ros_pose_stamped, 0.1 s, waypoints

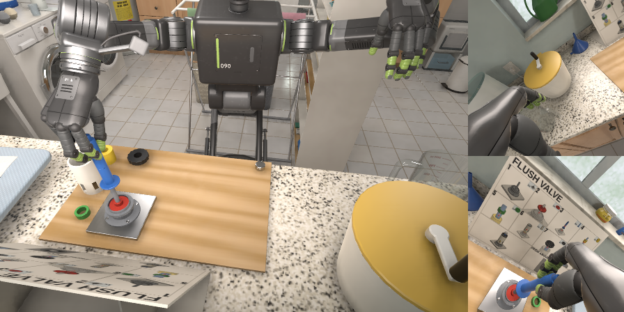R 645 -253 214, 0 0 -100, 98 -17 0, 10, tips 16 33 124, 23 56 125, 6 61 125, -10 43 56, -22 42 51. L 430 319 306, 0 0 -100, -100 0 0, 96, tips 15 12 123, 21 -106 124, 4 -106 125, -13 -107 122, -28 -104 102. Camera 1012 11 555, -73 -1 -68, -3 100 1
right_pose: {position: {x: 0.6452, y: -0.2529, z: 0.2144}, orientation: {x: 0.766, y: 0.643, z: -0.001, w: 0.001}}
right_gripper: {position: 0.0102}
right_thumb: {thumb_x: 0.0155, thumb_y: 0.0329, thumb_z: 0.1243}
right_index: {index_x: 0.0234, index_y: 0.0556, index_z: 0.1249}
right_middle: {middle_x: 0.0060, middle_y: 0.0606, middle_z: 0.1253}
right_ring: {ring_x: -0.0100, ring_y: 0.0431, ring_z: 0.0556}
right_little: {little_x: -0.0218, little_y: 0.0419, little_z: 0.0507}
left_pose: {position: {x: 0.4300, y: 0.3193, z: 0.3060}, orientation: {x: 0.707, y: -0.707, z: -0.001, w: 0.000}}
left_gripper: {position: 0.0960}
left_thumb: {thumb_x: 0.0150, thumb_y: 0.0120, thumb_z: 0.1231}
left_index: {index_x: 0.0211, index_y: -0.1057, index_z: 0.1242}
left_middle: {middle_x: 0.0040, middle_y: -0.1062, middle_z: 0.1253}
left_ring: {ring_x: -0.0126, ring_y: -0.1069, ring_z: 0.1215}
left_little: {little_x: -0.0282, little_y: -0.1044, little_z: 0.1022}

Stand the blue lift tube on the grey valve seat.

right_pose: {position: {x: 0.6463, y: -0.2488, z: 0.2034}, orientation: {x: 0.766, y: 0.643, z: -0.020, w: 0.018}}
right_gripper: {position: 0.0000}
right_thumb: {thumb_x: 0.0175, thumb_y: 0.0533, thumb_z: 0.1171}
right_index: {index_x: 0.0217, index_y: 0.0476, index_z: 0.1222}
right_middle: {middle_x: 0.0055, middle_y: 0.0488, middle_z: 0.1196}
right_ring: {ring_x: -0.0103, ring_y: 0.0426, ring_z: 0.0559}
right_little: {little_x: -0.0215, little_y: 0.0419, little_z: 0.0506}
left_pose: {position: {x: 0.4302, y: 0.3191, z: 0.3059}, orientation: {x: 0.707, y: -0.707, z: -0.001, w: 0.000}}
